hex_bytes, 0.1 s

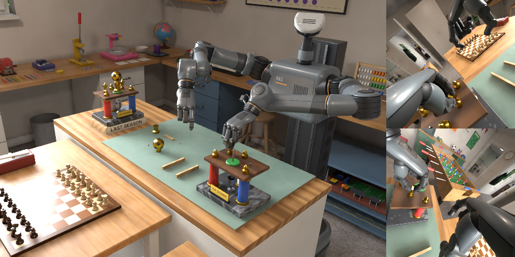R -5 547 1278, 0 100 0, -4 0 -100, 40, tips 17 8 117, 27 85 118, 6 44 75, -13 40 66. L 156 598 1209, -10 99 -7, 79 12 60, 0, tips 17 -41 122, 24 -58 124, 6 -57 123, -14 -42 57. Base. Camera 799, 1 40 91, 100 -2 0

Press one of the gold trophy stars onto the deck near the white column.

80080080080080080094F800800800800800800800800800800800800800803838800800800FFF800800800800800800800800800800800800800800800
